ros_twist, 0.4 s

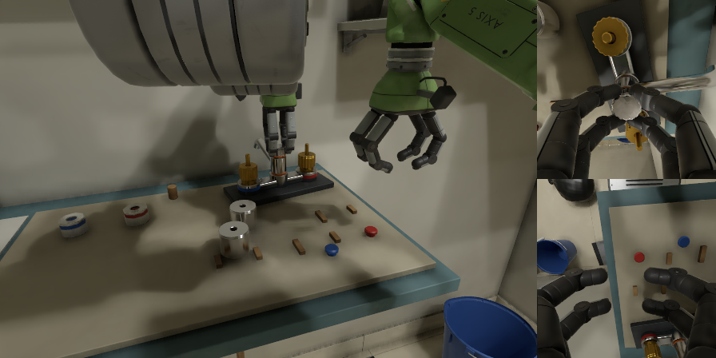R 383 -120 138, 0 0 -100, 0 100 0, 35, tips 19 -26 131, 18 25 131, -18 24 130, -18 -25 131. L 606 9 113, 0 -1 -100, 100 -9 0, 8, tips 19 10 145, 18 -13 145, -18 -7 144, -18 8 145. Base. Camera -35 187 336, 89 -21 -41, -24 -97 -3

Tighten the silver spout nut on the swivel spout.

right_twist: {linear: {x: 0.000, y: 0.000, z: 0.000}, angular: {x: 0.00, y: 0.00, z: 0.00}}
right_gripper: {position: 0.035}
right_thumb: {thumb_x: 0.000, thumb_y: 0.000, thumb_z: 0.000}
right_index: {index_x: 0.000, index_y: 0.000, index_z: 0.000}
right_middle: {middle_x: 0.000, middle_y: 0.000, middle_z: 0.000}
right_ring: {ring_x: 0.000, ring_y: 0.000, ring_z: 0.000}
left_twist: {linear: {x: -0.003, y: -0.002, z: -0.001}, angular: {x: 0.00, y: 0.00, z: -1.13}}
left_gripper: {position: 0.000}
left_thumb: {thumb_x: 0.000, thumb_y: 0.000, thumb_z: 0.000}
left_index: {index_x: 0.000, index_y: 0.000, index_z: 0.000}
left_middle: {middle_x: 0.000, middle_y: 0.000, middle_z: 0.000}
left_ring: {ring_x: 0.000, ring_y: 0.000, ring_z: 0.000}
cmd_vel: {linear: {x: 0.000, y: 0.000}, angular: {z: 0.000}}
